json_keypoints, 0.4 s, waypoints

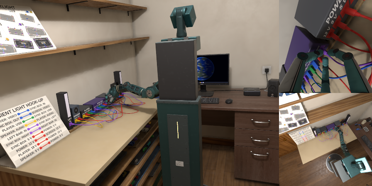R 269 708 887, 0 62 -78, 0 -78 -62, 15, tips 0 -16 153, 14 8 153, -14 8 152. Base. Camera -1361 -313 1426, 89 39 -25, 38 -92 -9
{"arm": {"points": [269.0, 632.6, 980.4, 269.1, 721.4, 897.8, 269.0, 693.8, 875.6], "thumb": [0.0, -16.1, 152.8], "index": [13.9, 8.1, 152.5], "middle": [-13.8, 8.0, 152.3]}, "base": [0.0, 0.0, 0.000]}

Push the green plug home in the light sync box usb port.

{"arm": {"points": [235.6, 598.2, 1009.5, 239.1, 694.0, 935.2, 239.5, 668.2, 910.5], "thumb": [0.0, -16.3, 152.8], "index": [13.7, 8.1, 153.0], "middle": [-13.7, 8.0, 153.0]}, "base": [0.1, 0.0, -0.001]}
